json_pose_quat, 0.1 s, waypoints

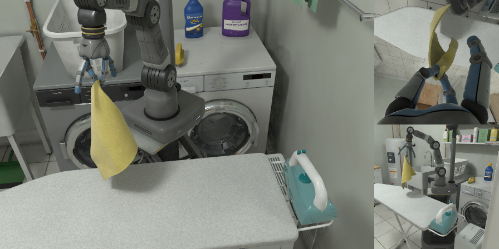R 110 -339 1273, 6 -18 -98, 98 18 3, 0, tips 0 0 123, 75 0 121, 0 8 127, -75 0 122. Camera 891 -880 1816, -51 61 -61, 78 63 -3
{"arm": {"position": [0.110, -0.339, 1.273], "rotation": [0.084, 0.638, 0.764, -0.050], "gripper": 0.000, "thumb": [0.000, 0.000, 0.123], "index": [0.075, 0.000, 0.121], "middle": [0.000, 0.008, 0.127], "ring": [-0.075, 0.000, 0.122]}}

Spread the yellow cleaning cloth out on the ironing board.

{"arm": {"position": [0.110, -0.339, 1.272], "rotation": [0.084, 0.638, 0.764, -0.051], "thumb": [0.000, 0.015, 0.113], "index": [0.076, 0.000, 0.122], "middle": [0.000, -0.019, 0.109], "ring": [-0.076, 0.000, 0.122]}}
